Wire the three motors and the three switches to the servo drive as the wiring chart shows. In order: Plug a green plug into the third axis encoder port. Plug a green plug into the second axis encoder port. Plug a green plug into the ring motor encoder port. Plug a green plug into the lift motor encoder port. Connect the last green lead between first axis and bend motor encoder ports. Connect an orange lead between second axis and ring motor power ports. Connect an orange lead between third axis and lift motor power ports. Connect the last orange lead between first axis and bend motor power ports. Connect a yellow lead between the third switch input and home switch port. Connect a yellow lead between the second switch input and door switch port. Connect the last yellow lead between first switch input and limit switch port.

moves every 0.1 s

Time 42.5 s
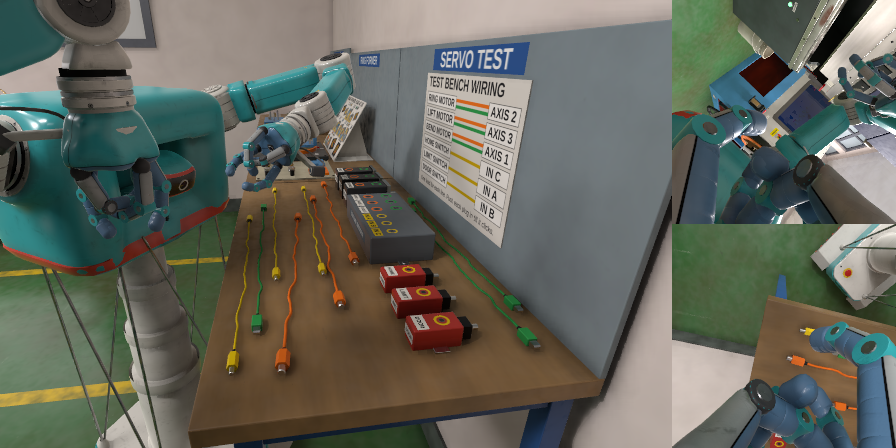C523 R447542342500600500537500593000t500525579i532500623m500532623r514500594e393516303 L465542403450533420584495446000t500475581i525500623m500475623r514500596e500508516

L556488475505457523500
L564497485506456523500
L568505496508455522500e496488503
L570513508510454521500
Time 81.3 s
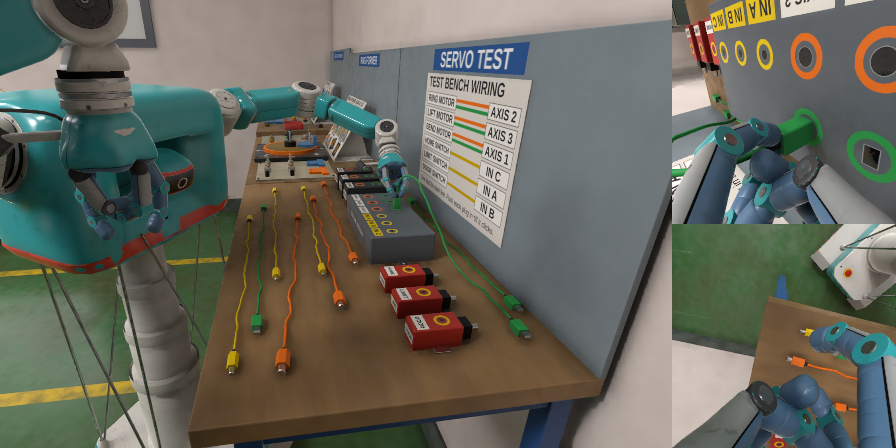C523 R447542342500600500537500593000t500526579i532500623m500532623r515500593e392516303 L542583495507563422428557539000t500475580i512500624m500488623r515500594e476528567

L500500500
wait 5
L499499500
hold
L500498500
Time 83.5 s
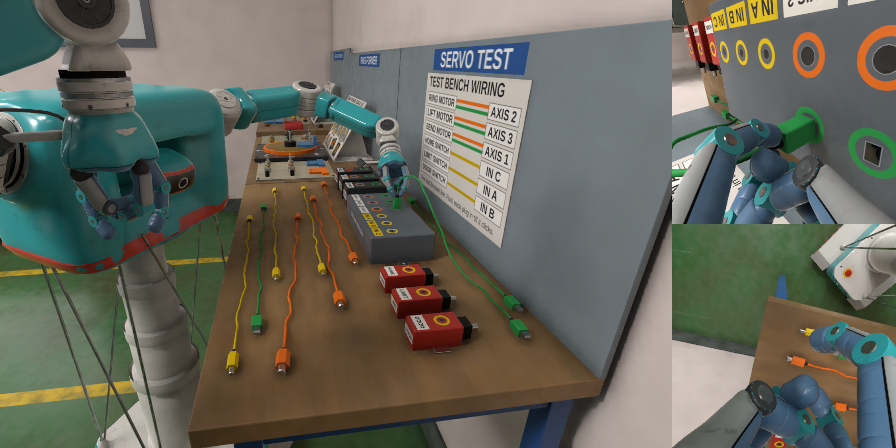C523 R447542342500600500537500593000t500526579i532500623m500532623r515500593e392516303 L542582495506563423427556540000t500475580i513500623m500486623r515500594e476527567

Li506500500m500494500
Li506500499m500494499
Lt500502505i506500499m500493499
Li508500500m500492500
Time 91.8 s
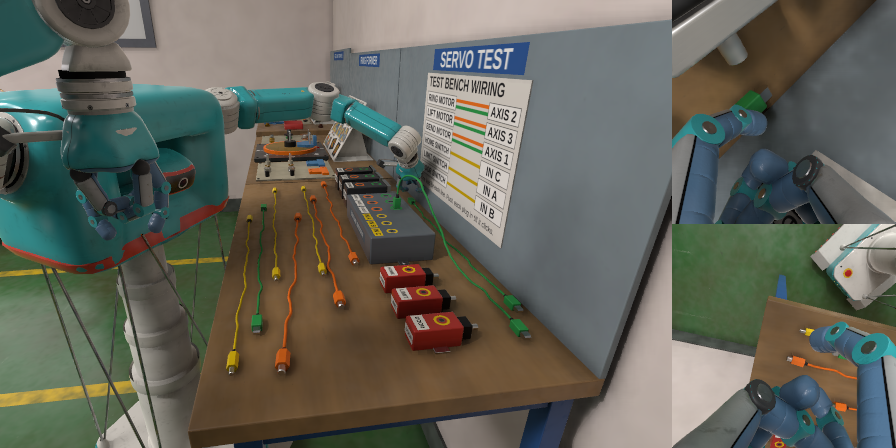C523 R447542342500600500537500593000t500526579i532500623m500532623r515500592e392516303 L563592547527574561451456575000t500475579i525500623m500475623r515500594e489528551

L501503501
Rr503500491 L500503501
L500503500
Rr504500491 L500504500
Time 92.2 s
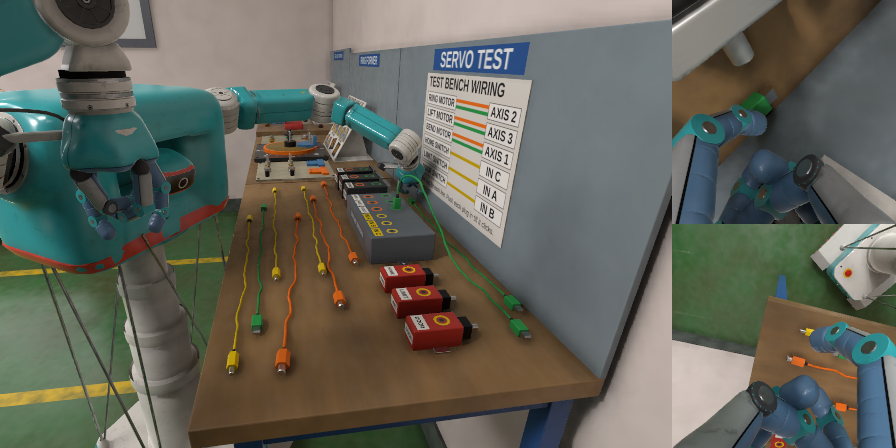C523 R447542342500600500537500593000t500526578i532500623m500532623r515500592e392516303 L563594547527574561451456575000t500475580i525500623m500475623r515500593e490529550

L500504501
L500504501t500502505
L500504501
L500504500
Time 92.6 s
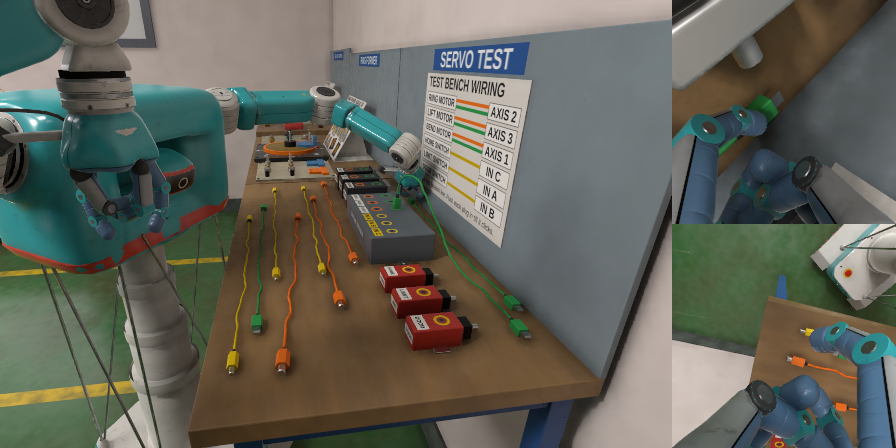C523 R447542342500600500537500593000t500526579i532500623m500532623r515500592e392516303 L563596548527574561451456575000t500474579i525500623m500475623r515500594e490531550

L500504500
L500504501t500502506
Rr503500492 L500504501
L500503501
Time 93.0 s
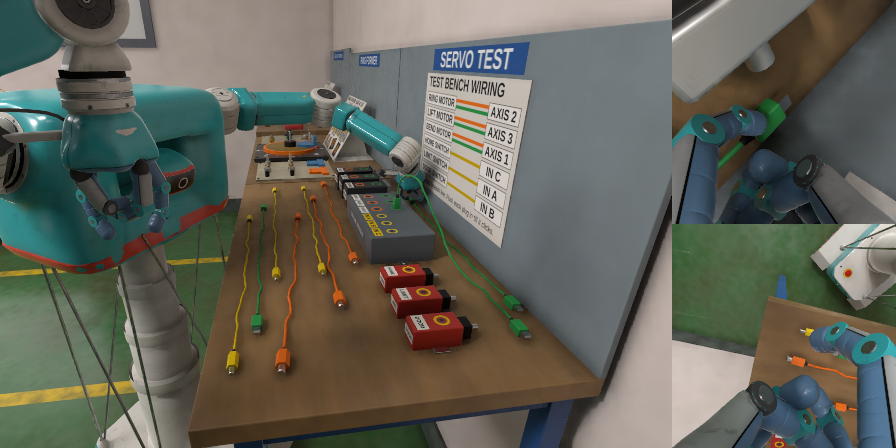C523 R447542342500600500537500593000t500526578i532500623m500532623r515500592e392516303 L564599548527574561451456575000t500474580i525500623m500475623r515500593e491532549

L499503500
L499504500
L499504500
L499504501t500502505
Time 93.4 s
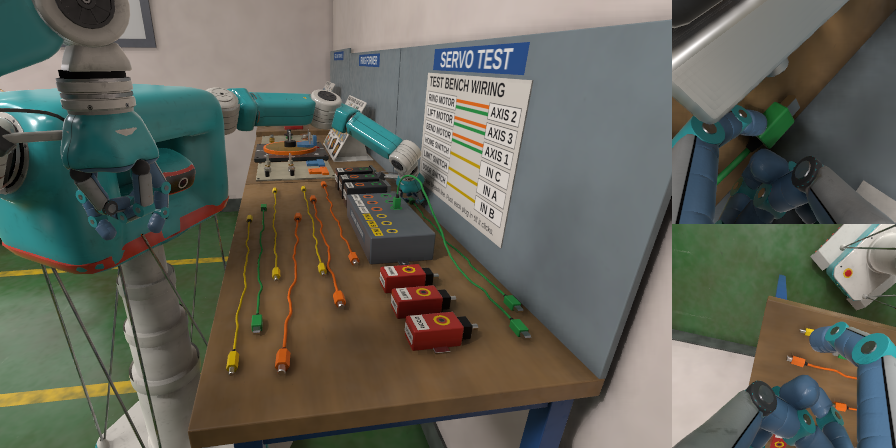C523 R447542342500600500537500593000t500526579i532500623m500532623r515500592e392516303 L564601548527574561451456575000t500474579i525500623m500475623r515500594e491533549

L499503500
L499502500
hold
hold
hold
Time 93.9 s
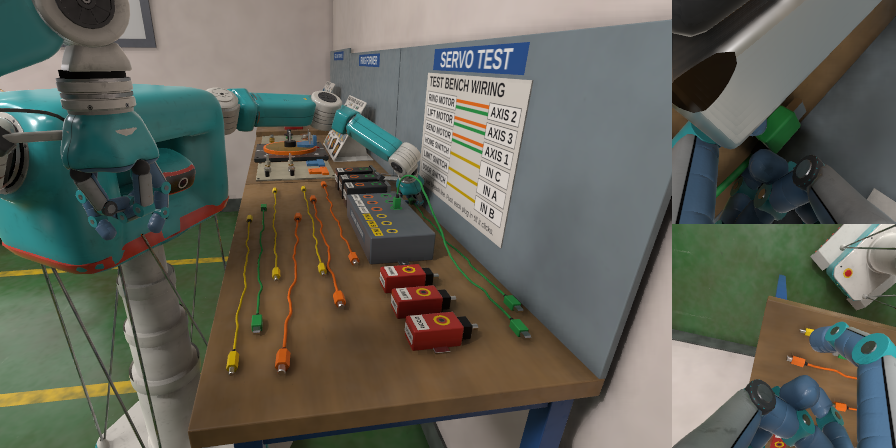C523 R447542342500600500537500593000t500526579i532500623m500532623r515500592e392516303 L563603548527574561451456575000t500474580i525500623m500475623r515500593e491534549

L499498500500499499500
L499498499500498499500
L498498499500497500500t500502505r503500492
L497498499500495500500e503498495
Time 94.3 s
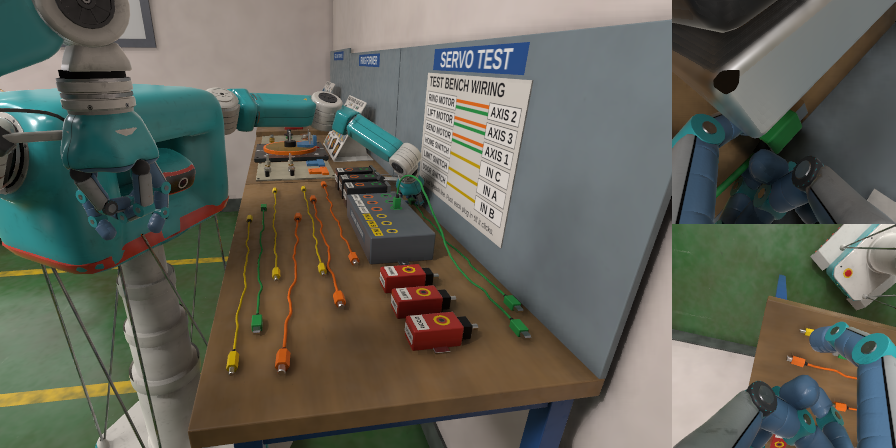C523 R447542342500600500537500593000t500526578i532500623m500532623r515500592e392516303 L563603547525574562448457573000t500475579i525500623m500475623r515500593e491535548

L496498499500493500500
L494497499500492500500t500502505
L494497499500491500500
L494498499500491500500t500502506
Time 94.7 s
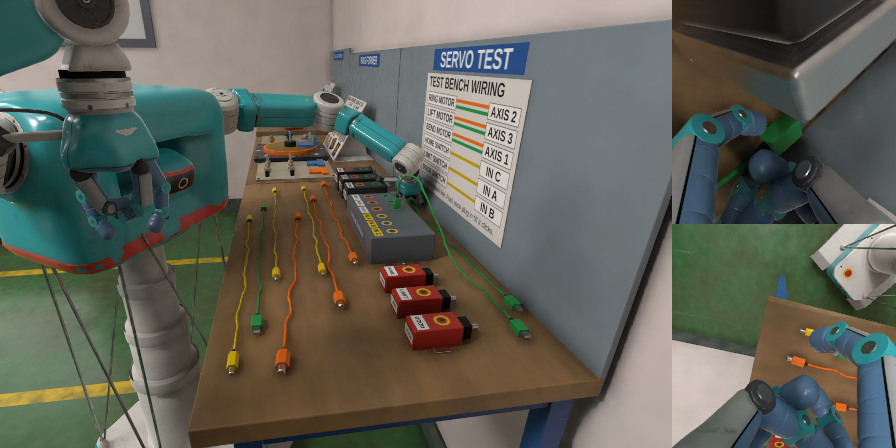C523 R447542342500600500537500593000t500526579i532500623m500532623r515500592e392516303 L561603547519574565440457567000t500475579i525500623m500475623r515500593e493535546

L495498498500491500500
L495498499500491500500
L495498499500492500500
L494498499500491500500
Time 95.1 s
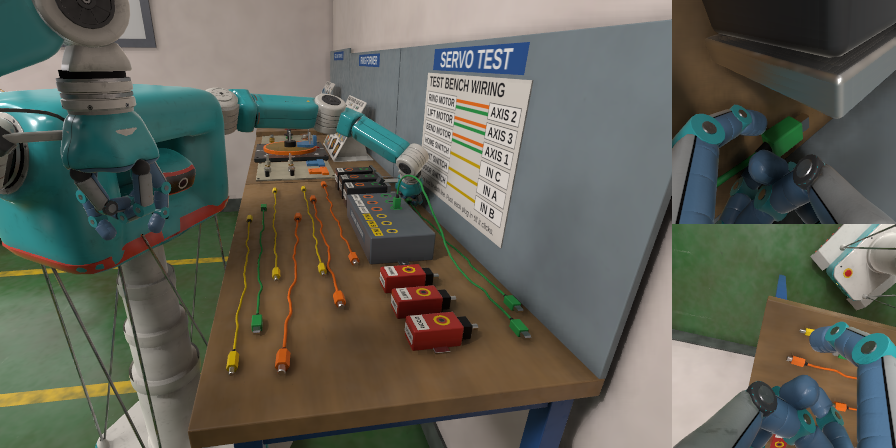C523 R447542342500600500537500593000t500526578i532500623m500532623r515500592e392516303 L558603546509574567431457558000t500474580i525500623m500475623r515500593e494536543

L494498499500491500500r503500491
L495498498500491500500
L495498499500492500500
L495497499500493500500r504500491
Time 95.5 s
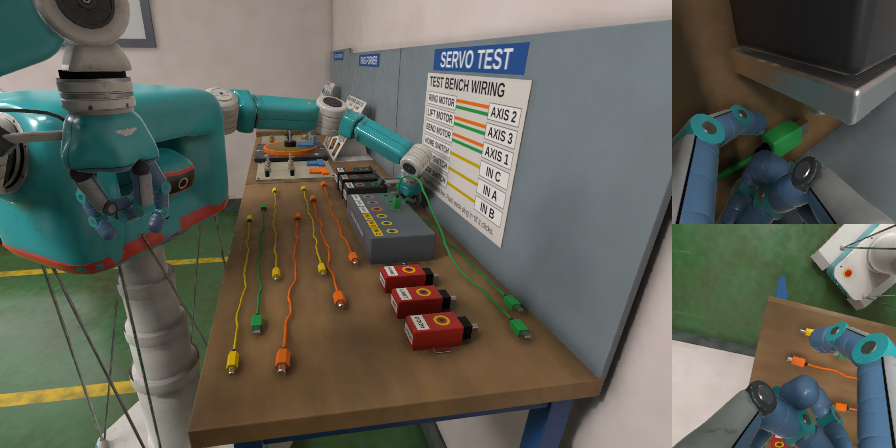C523 R447542342500600500537500593000t500526579i532500623m500532623r515500592e392516303 L556602546500574567424456548000t500474579i525500623m500475623r515500593e495537540

L496497499500494500500
L497498499500496500500
L498498500500498500500
hold
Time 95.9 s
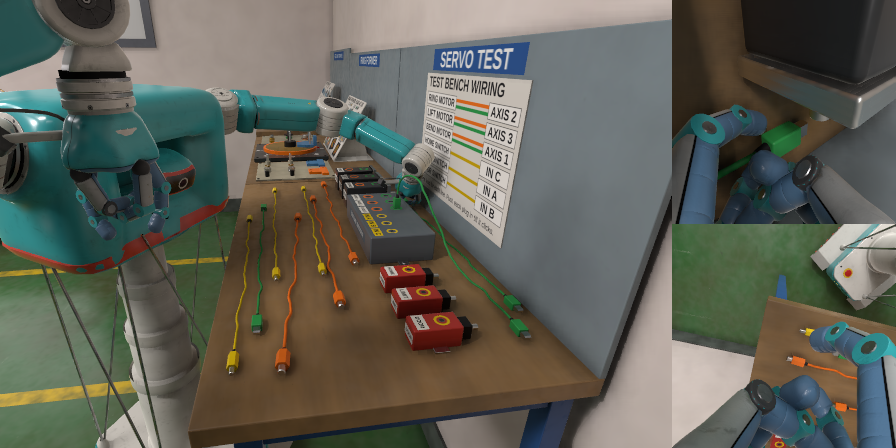C523 R447542342500600500537500593000t500526579i532500623m500532623r515500592e392516303 L555602545496574567422456544000t500474579i525500623m500475623r515500593e496538539

hold
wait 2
L501499501
L504499501500499501500
L505498501500499502500t500502506
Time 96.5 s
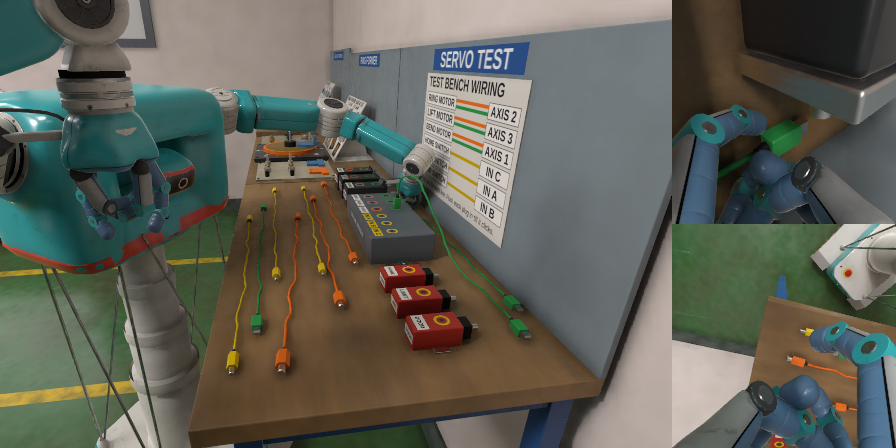C523 R447542342500600500537500593000t500526579i532500623m500532623r515500592e392516303 L556602546495574567421456543000t500474579i525500623m500475623r515500593e496538538

L504497500
L502497502500500501500
L500498504
L499499505
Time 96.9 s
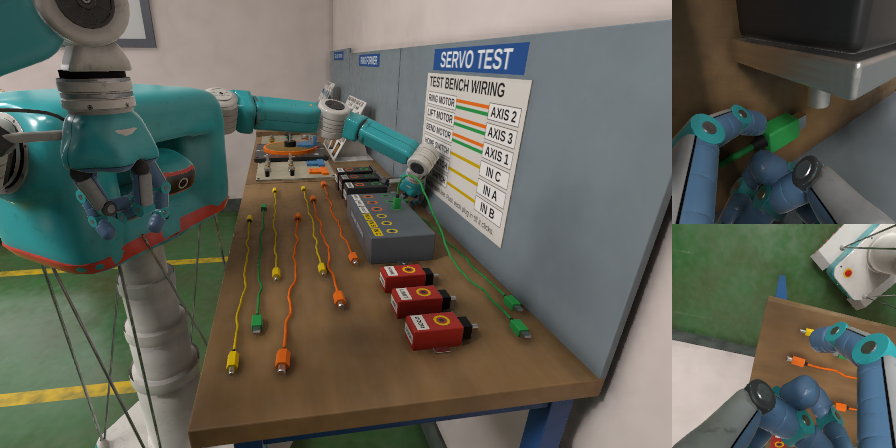C523 R447542342500600500537500593000t500526579i532500623m500532623r515500592e392516303 L557602546494574567422454543000t500474579i525500623m500475623r515500593e497539536

L498499505
L498498505
L499498505
L499498505
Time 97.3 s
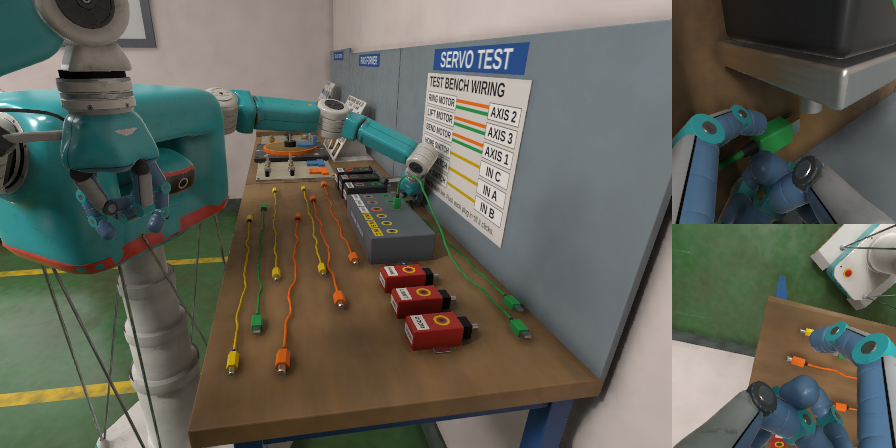C523 R447542342500600500537500593000t500526578i532500623m500532623r515500592e392516303 L557602548494574567422454543000t500474579i525500623m500475623r515500593e496539537

L498498505
L498498505
L499498504
L500499502
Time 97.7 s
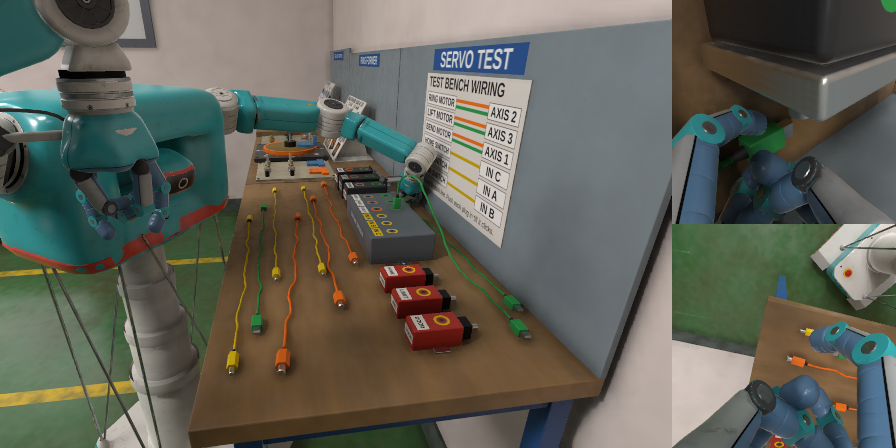C523 R447542342500600500537500593000t500526579i532500623m500532623r515500592e392516303 L557602550494574567422454543000t500474579i525500623m500475623r515500593e496538539

hold
L499499500
L499499500
hold
L499499500
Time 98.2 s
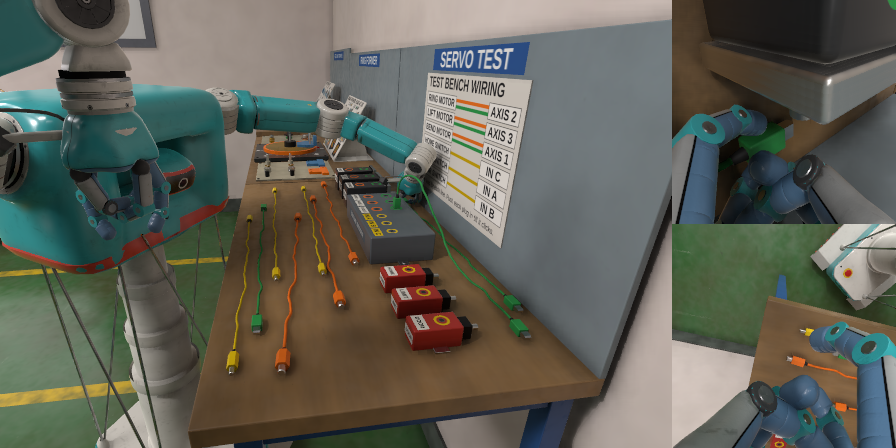C523 R447542342500600500537500593000t500526578i532500623m500532623r515500592e392516303 L557603550494574567422454543000t500474579i525500623m500475623r515500592e496539538

L499499500
L499499501
hold
L500499500
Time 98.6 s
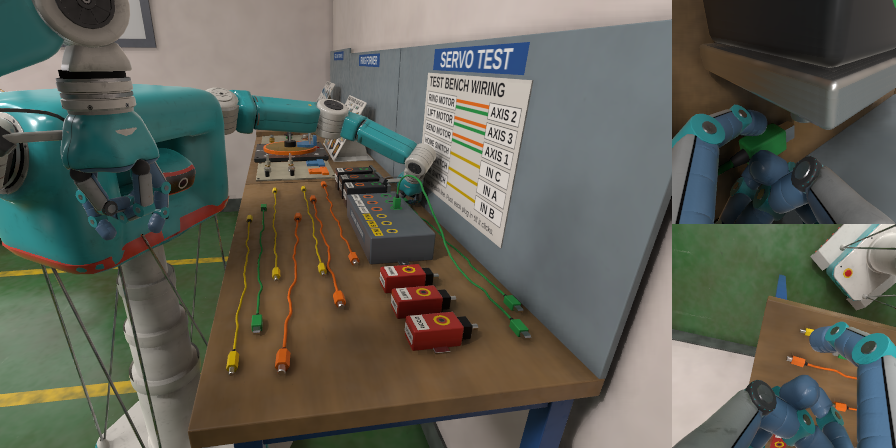C523 R447542342500600500537500593000t500526579i532500623m500532623r515500592e392516303 L557603550494574567422454543000t500474579i525500623m500475623r515500593e496539539

L500499500
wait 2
Lm500506501
Lm500514495
Li493500501
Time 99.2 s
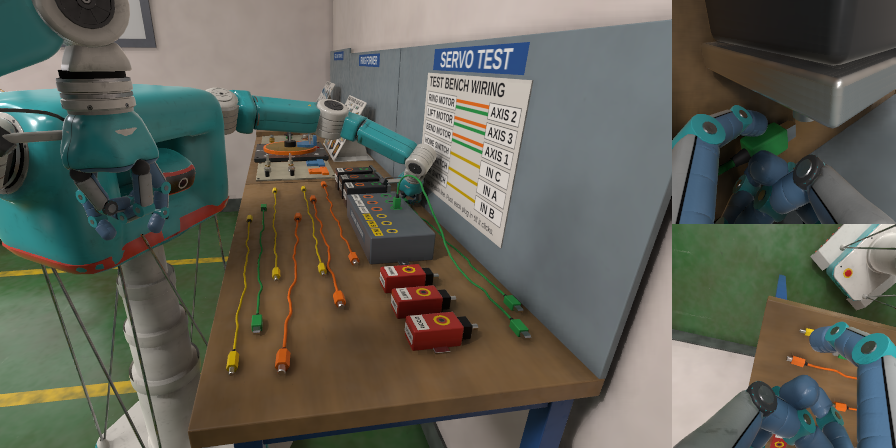C523 R447542342500600500537500593000t500526578i532500623m500532623r515500592e392516303 L557603550494574567422454543000t500474579i524500623m500480623r515500592e496539538

Li494500501m500513494
Lm500513493
L499499501
Li494500499
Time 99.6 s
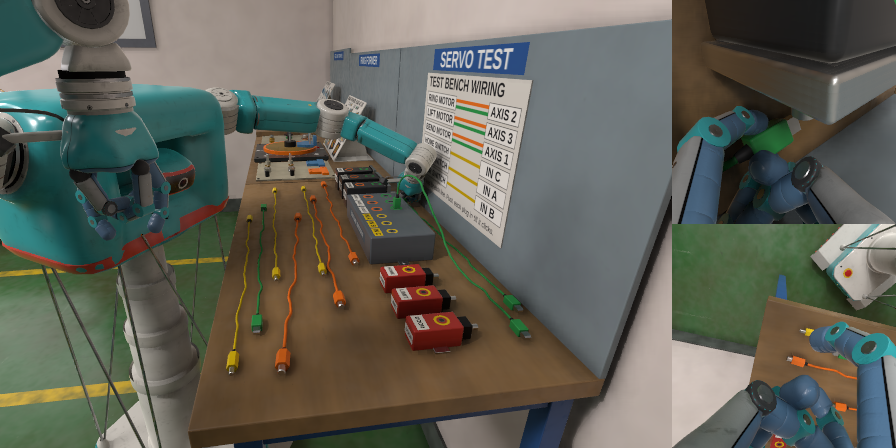C523 R447542342500600500537500593000t500526579i532500623m500532623r515500592e392516303 L557603550494574567422455543000t500474579i524500625m500488619r515500593e496539538

Lm500509495
Li492500498m500507495
Lm500507496
Li491501498m500506496
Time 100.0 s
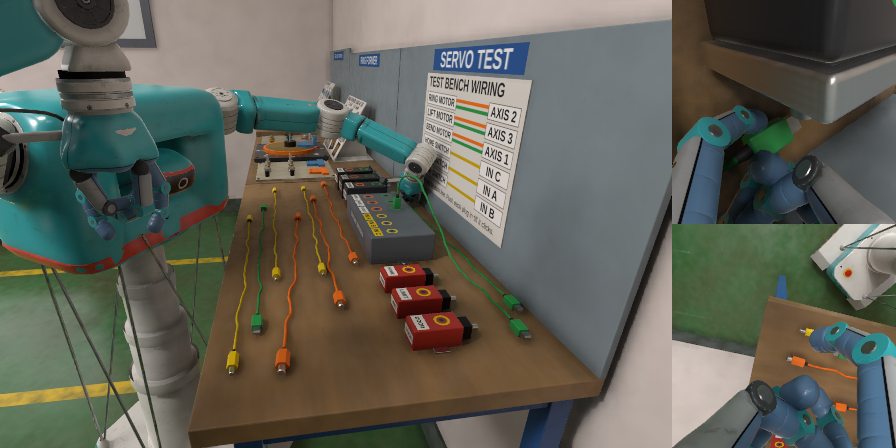C523 R447542342500600500537500593000t500526578i532500623m500532623r515500592e392516303 L557603550494574567422455543000t500474579i525500625m500488619r515500593e496539538

hold
Li503500498m500494499
Li506500499m500494499
Li506500499m500494499
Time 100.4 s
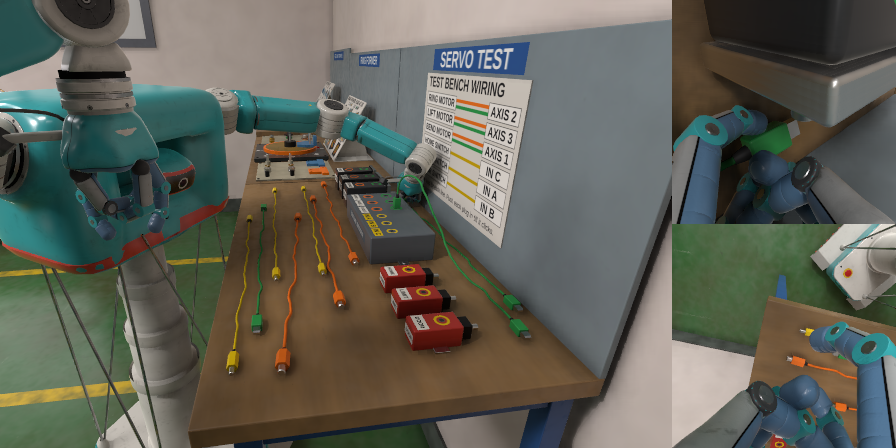C523 R447542342500600500537500593000t500526579i532500623m500532623r515500592e392516303 L557603550494574567422454543000t500474579i525500624m500484618r515500593e496539538

Li506500499m500494499
Li505500499m500494499
Li504500499m500493500
Li502500500m500493500
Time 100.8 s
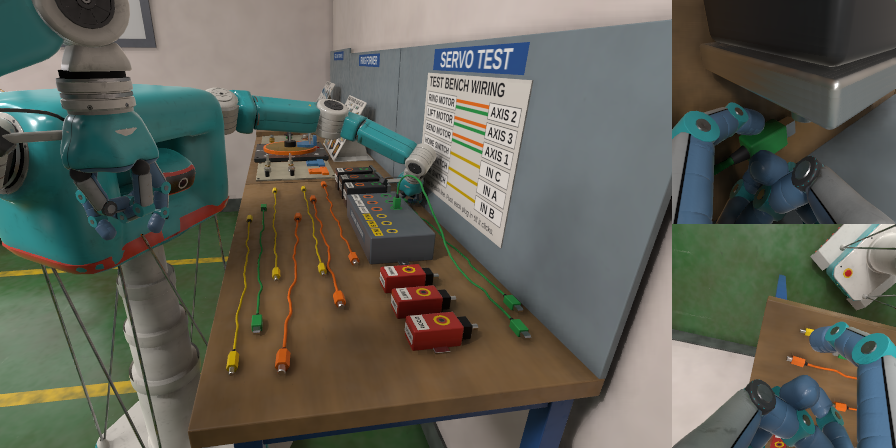C523 R447542342500600500537500593000t500526579i532500623m500532623r515500592e392516303 L557603550494574567422454543000t500474579i527500622m500477617r515500593e496539538

Li500500502m500495501
Li494500502
hold
Li494500501
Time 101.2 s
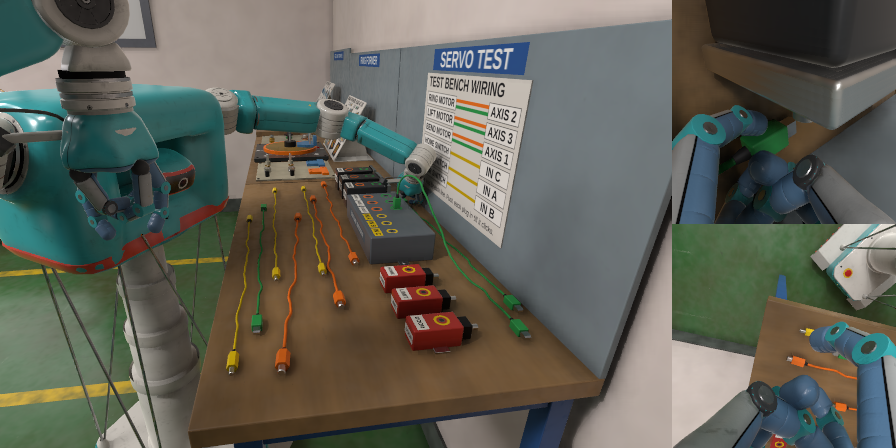C523 R447542342500600500537500593000t500526578i532500623m500532623r515500592e392516303 L557603550494574567422454543000t500474579i523500623m500473618r515500592e496539538

Li499500501
Li502500500
hold
Li503500499m500501502
Lm500502502
hold
Lm500501501
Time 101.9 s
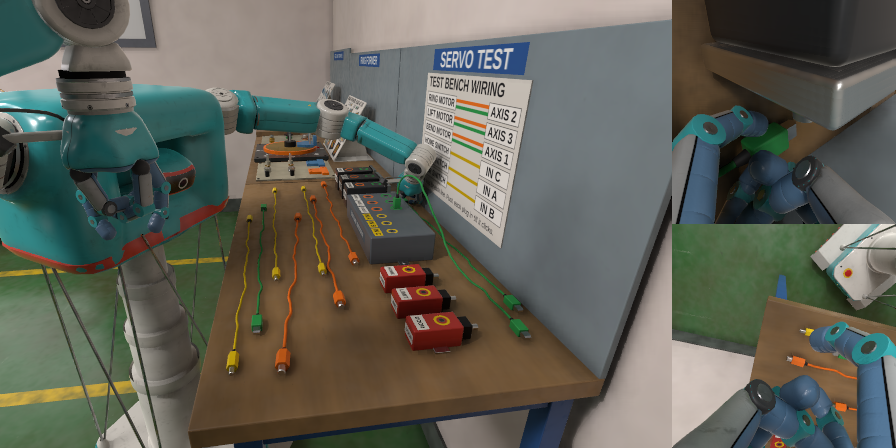C523 R447542342500600500537500593000t500526579i532500623m500532623r515500592e392516303 L557603550494574567422454543000t500474579i524500623m500474620r515500593e496539538

hold
Li502500501
hold
L499497501i503500501
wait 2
Li501500500
Li499500500
Li498500499
Li497500499
Li499500500m500501501
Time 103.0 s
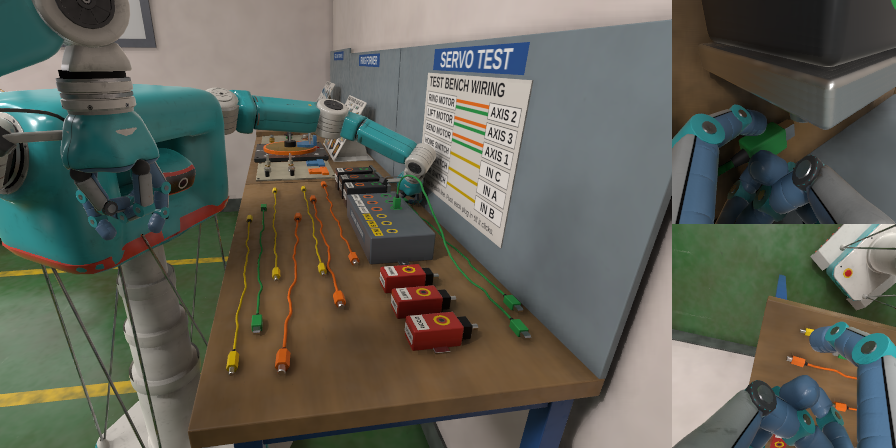C523 R447542342500600500537500593000t500526578i532500623m500532623r515500592e392516303 L557603551494574567422454543000t500474579i524500623m500474621r515500592e496539539

Lm500501502
Li493500501m500506502
Li494500501m500506501
Li494500501m500506501
Li492500500m500506501
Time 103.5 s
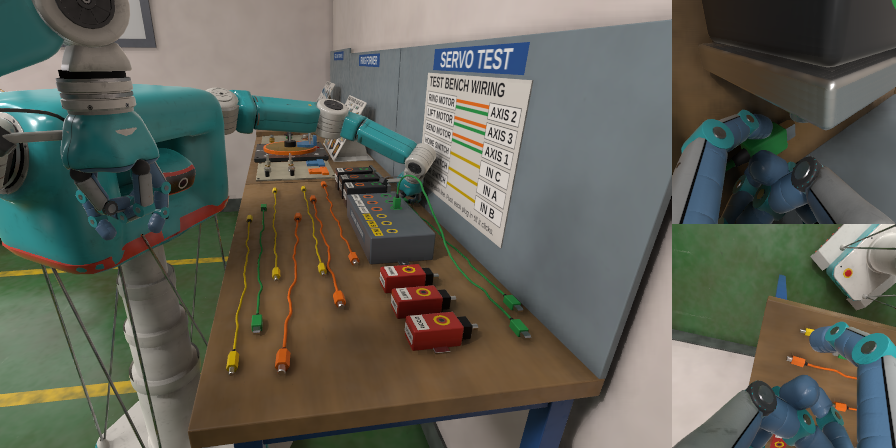C523 R447542342500600500537500593000t500526579i532500623m500532623r515500592e392516303 L557603551494574567422454543000t500474579i520500625m500478623r515500593e496539539

Lm500506501
Li492500499m500506501
Li490500497m500506500
Lm500508499
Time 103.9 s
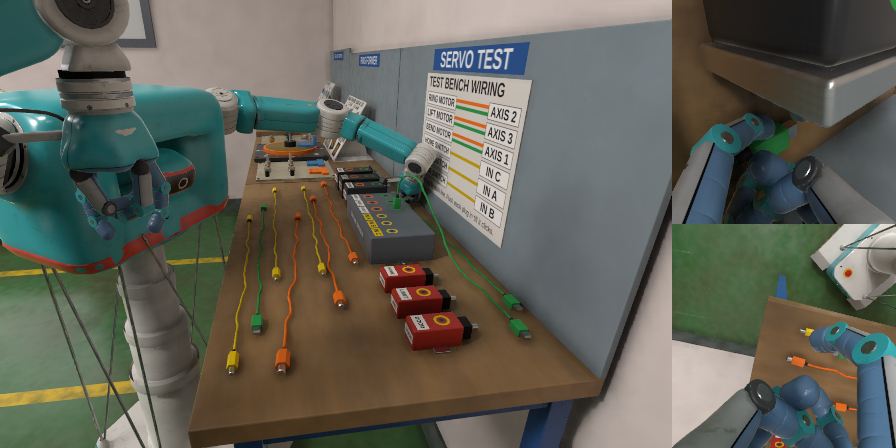C523 R447542342500600500537500593000t500526579i532500623m500532623r515500592e392516303 L557603550494574567422455543000t500474579i518500626m500479626r515500593e496539539

Lm500509498
Li493500498
hold
hold
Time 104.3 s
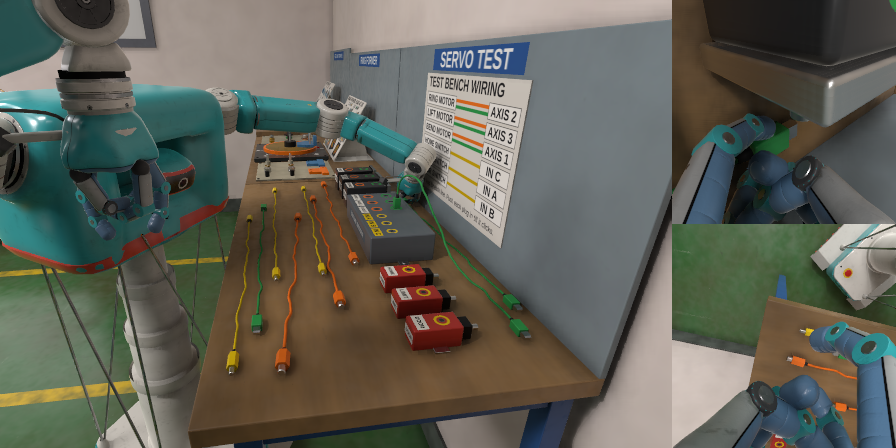C523 R447542342500600500537500593000t500526578i532500623m500532623r515500592e392516303 L557603550494574567422455543000t500474579i518500626m500480627r515500593e496539539

hold
Li497500498m500501498
Li486500494m500514495
hold
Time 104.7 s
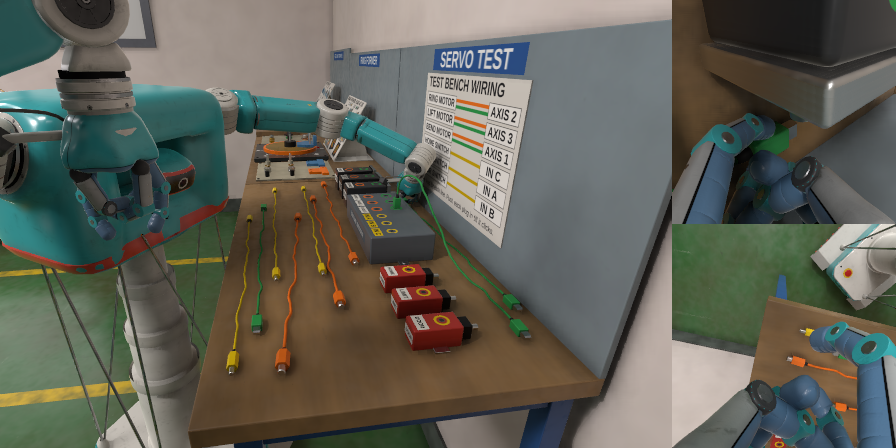C523 R447542342500600500537500593000t500526579i532500623m500532623r515500592e392516303 L557603550494574567422454543000t500474579i517500626m500479626r515500593e496539539

hold
hold
Li488500495
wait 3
Li486500494m500513496
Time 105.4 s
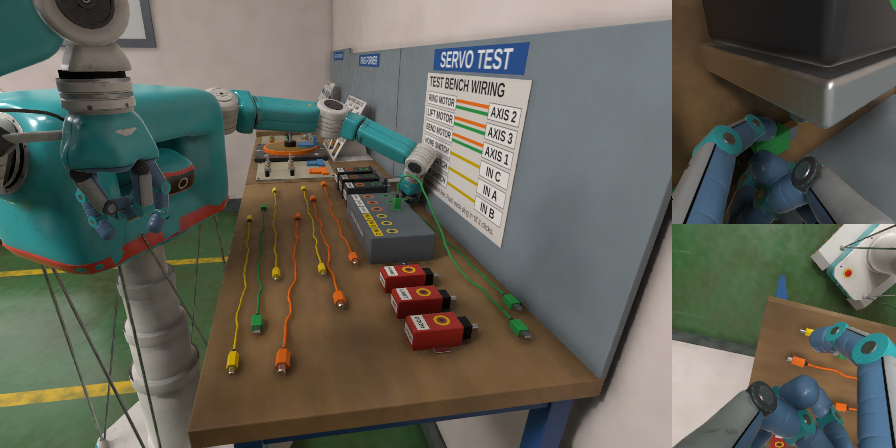C523 R447542342500600500537500593000t500526578i532500623m500532623r515500592e392516303 L557603550494574567422455543000t500474579i517500626m500480627r515500593e496539539

Lm500514495
hold
hold
Li487500494
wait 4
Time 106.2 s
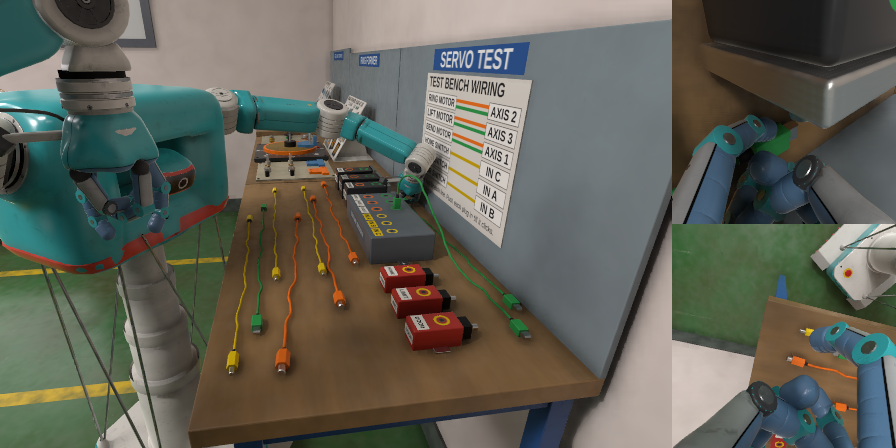C523 R447542342500600500537500593000t500526578i532500623m500532623r515500592e392516303 L557603550494574567422455543000t500474579i516500626m500479627r515500592e496539539

L499497500
L499494500
L500489499
L500484498
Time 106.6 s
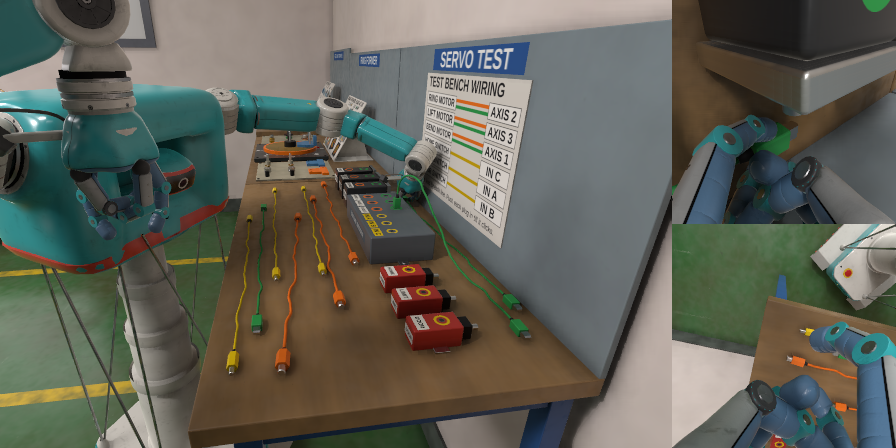C523 R447542342500600500537500593000t500526579i532500623m500532623r515500592e392516303 L557600550494574567422454543000t500474579i516500626m500479627r515500593e496538539

L499480498
L499479498
L500478498
L500478499
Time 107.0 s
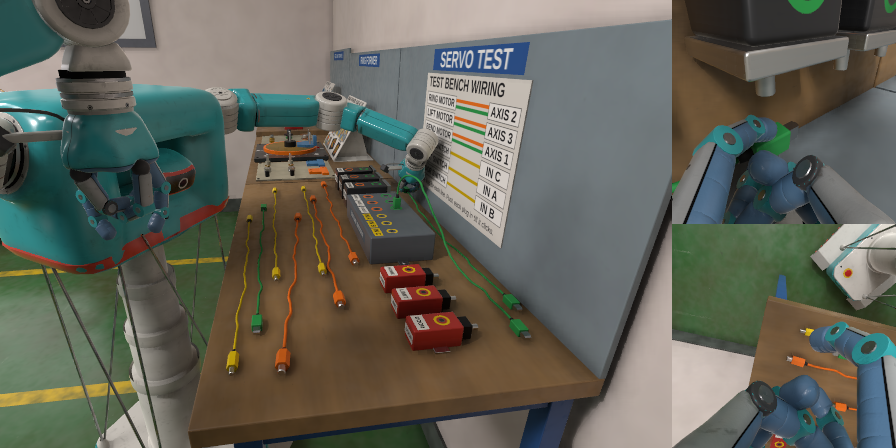C523 R447542342500600500537500593000t500526578i532500623m500532623r515500592e392516303 L557592549494574567422455543000t500474579i516500626m500479627r515500592e495534540

L500478499499500500500
L500478497e500487501
L499479495498500499500
L498480492495499499500
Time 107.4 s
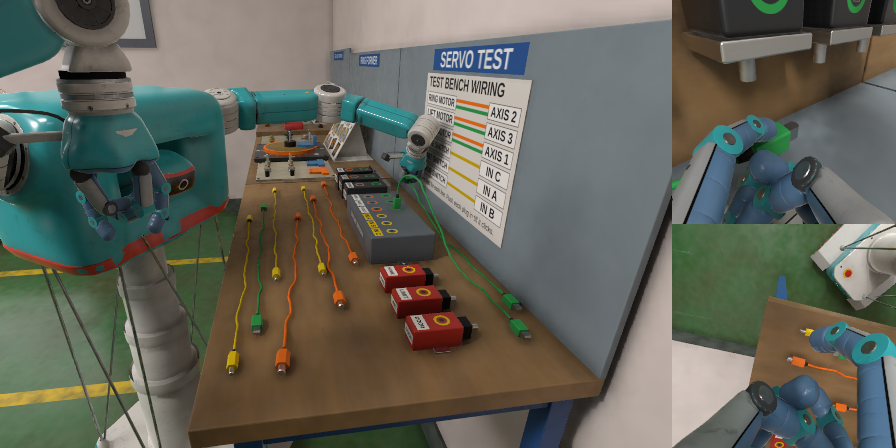C523 R447542342500600500537500593000t500526579i532500623m500532623r515500592e392516303 L557583547495576565422457545000t500474579i516500626m500479627r515500593e495528542

L496482489492499499500
L495483486491500498500
L494485485489500497500
R499499500 L494486485488499497500
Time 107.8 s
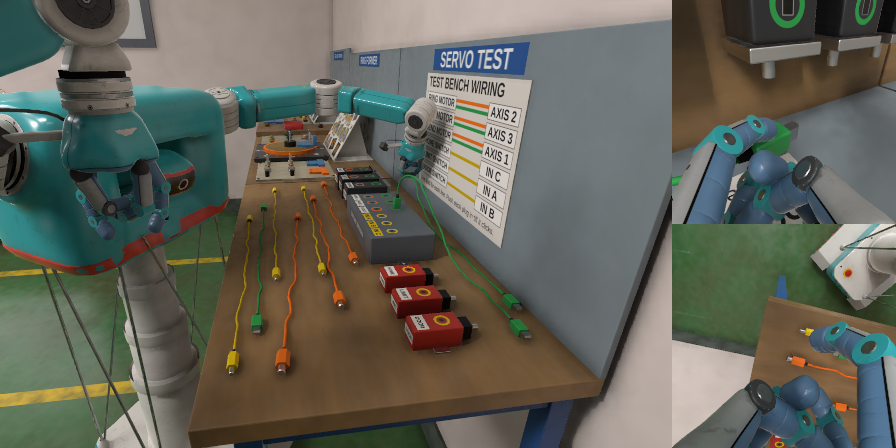C523 R447542342500600500537500593000t500526579i532500623m500532623r515500592e392516303 L555577541497585552420466550000t500474579i516500626m500479627r515500593e493524545

L494487485488499498500
L495487485488500498500
L495488485488500497500
L495488485488499497500
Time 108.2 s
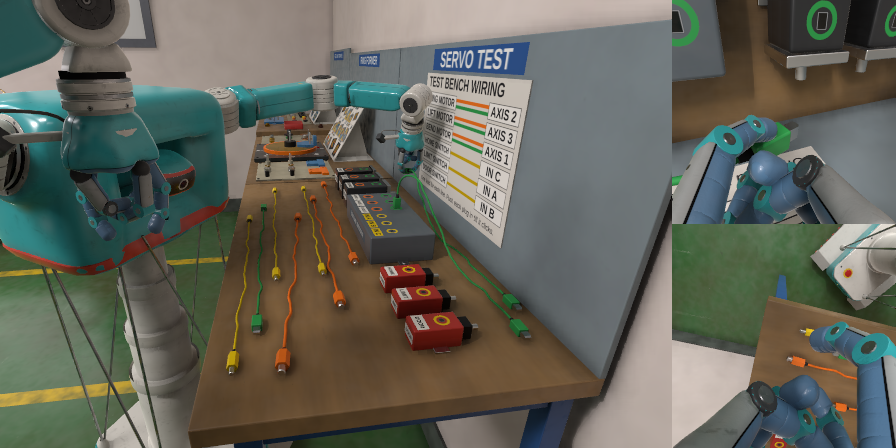C523 R447543342500600500537500593000t500526578i532500623m500532623r515500592e392516303 L553573533501593536419479554000t500474579i516500626m500479627r515500592e490522549

L494488485488499498500
L494489485488500498500
L494491486487500497500
L493493487486499497500
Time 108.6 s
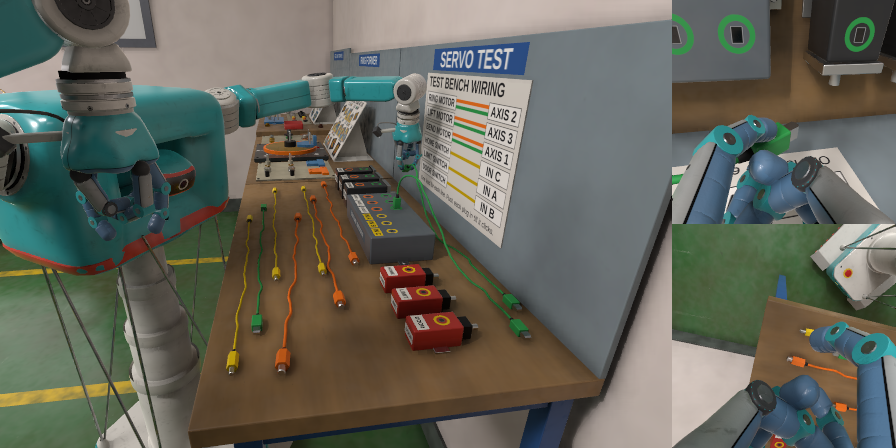C523 R447543342500600500537500593000t500526579i532500623m500532623r515500592e392516303 L551569526504598518418493557000t500474579i516500626m500479627r515500593e487520553

L493496489485499497500
L493499491485500497500
L493501494486500497500
L493502494486500497500e484495516
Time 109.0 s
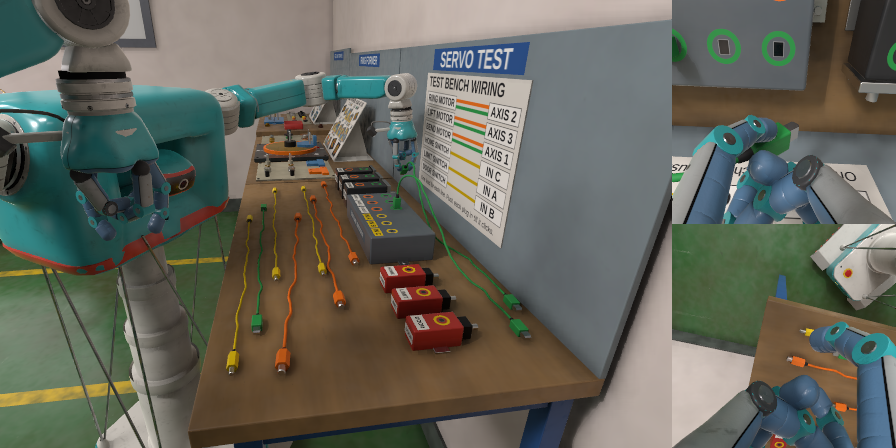C523 R447542342500600500537500593000t500526578i532500623m500532623r515500592e392516303 L548570522509600496418510556000t500474579i516500626m500479627r515500592e482519560

L493502494485499497500
L493501494485499497500
L493502494485500497500
L492502493485500497500
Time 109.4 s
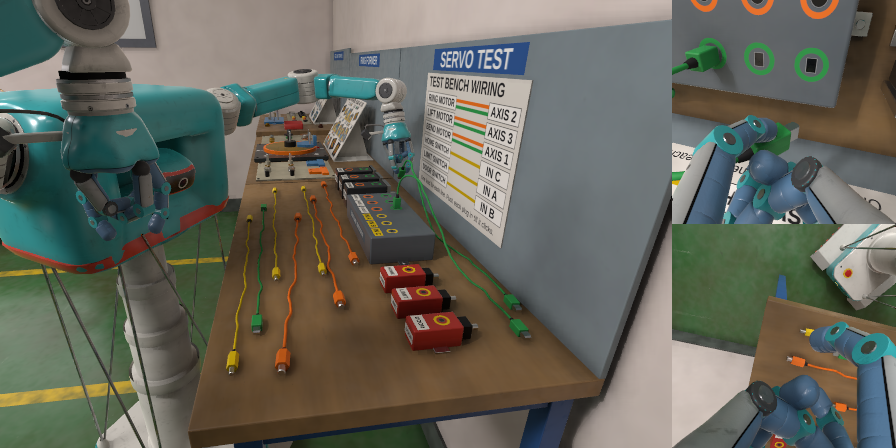C523 R447543342500600500537500593000t500526579i532500623m500532623r515500592e392516303 L546571518514596474418526551000t500474579i516500626m500479627r515500593e475518566

L492502493486500497500
L493501494486499497500
L493502494485499497500
L492502493485500496500
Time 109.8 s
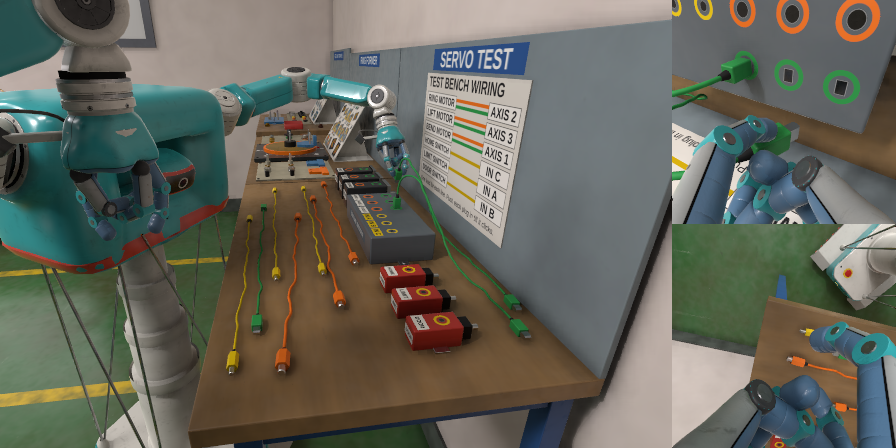C523 R447543342500600500537500593000t500526579i532500623m500532623r515500592e392516303 L543573514519587454419540543000t500474579i516500626m500479627r515500593e469517570

L492502492486500496500
L492502492486500497500
L492503493485500497500
L493505494486499497500
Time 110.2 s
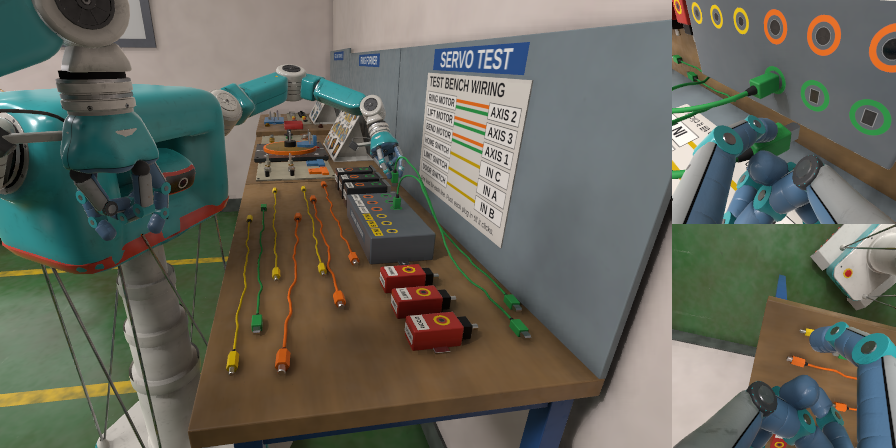C523 R447542342500600500537500593000t500526578i532500623m500532623r515500592e392516303 L540574511523574437421553532000t500474579i516500625m500479627r515500592e464516573

L495510495489499498500
L496515496492500498500
L497516498495500499500
L498513499
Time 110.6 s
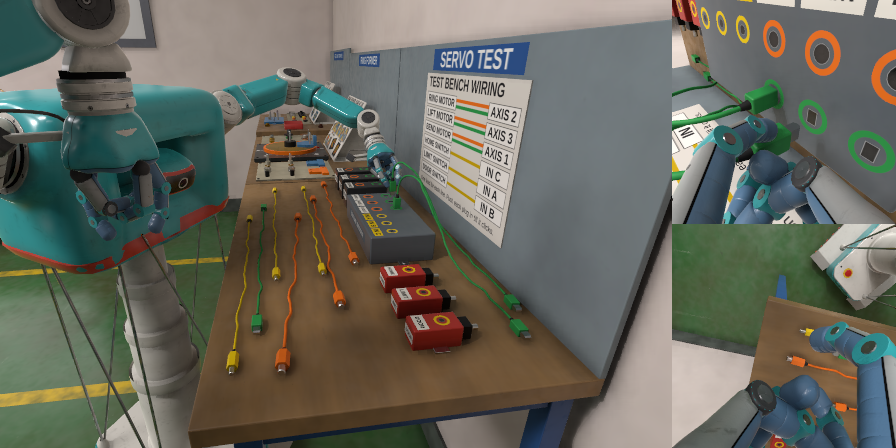C523 R447542342500600500537500593000t500526579i532500623m500532623r515500592e392516303 L538581509525566430422557526000t500474579i516500625m500479627r515500593e463518574

L499509500
L499505500
hold
L499499500
hold
